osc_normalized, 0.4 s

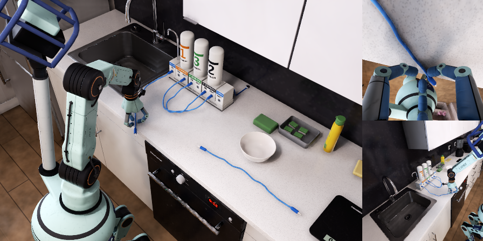R 287 171 922, -3 -5 -100, -4 -100 6, 22, tips 0 -19 133, 16 10 132, -16 10 132. Base. Camera -201 -886 2080, 41 58 -71, 81 -58 0

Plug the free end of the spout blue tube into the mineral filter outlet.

[-0.004, -0.014, -0.072, 0.006, -0.004, -0.020, 0.69, 0.000, 0.000, 0.000, 0.000, 0.000, 0.000, 0.000, 0.000, 0.000, 0.000, 0.000, 0.000]
